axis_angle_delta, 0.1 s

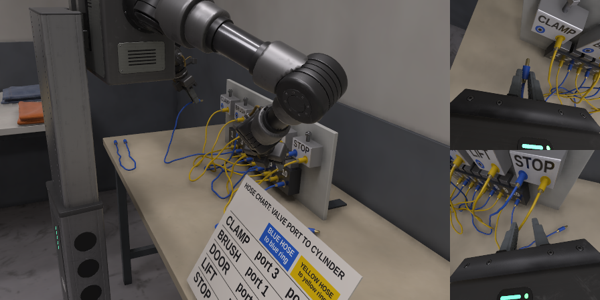R 400 -266 194, 61 35 -71, 50 -87 0, 30. L 452 355 228, 51 2 -86, 4 -100 0, 13. Base. Camera -307 -1161 687, 48 80 -37, 86 -50 3

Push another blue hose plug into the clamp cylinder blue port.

right position: 0.1 0.0 0.0
left position: 4.3 -0.7 -0.3; rotation: 0.04 0.05 -1.00 6.2; gripper: 0.0
base: 0.0 0.0 0.0
